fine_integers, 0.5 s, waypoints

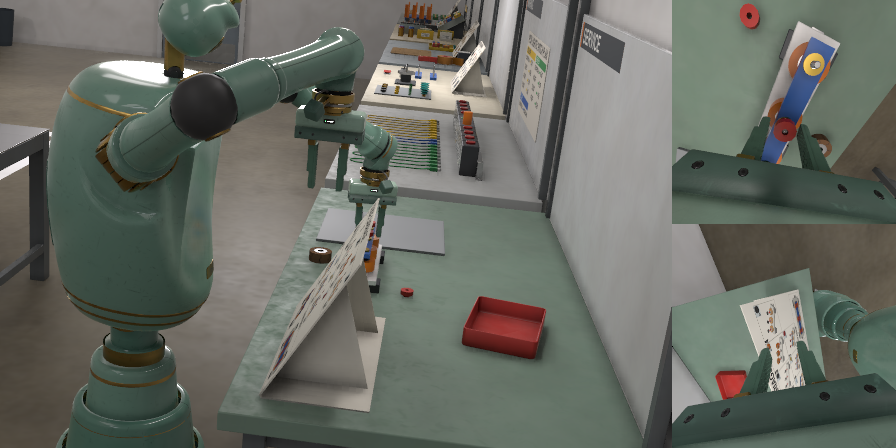R 384 -237 378, 0 0 -100, -100 4 0, 36. L 452 379 108, 0 0 -100, -99 -15 0, 39. Base. Camera 489 -1731 769, -5 95 -30, 99 8 9
38375,-23734,37843,-21792,22614,-25,3568,45204,37933,10815,23806,-20428,-9,3870,0,0,0

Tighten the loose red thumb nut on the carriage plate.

38368,-23735,37834,-21795,22614,-21,3568,45174,37981,10795,21668,-22679,-19,1870,0,-2,-2
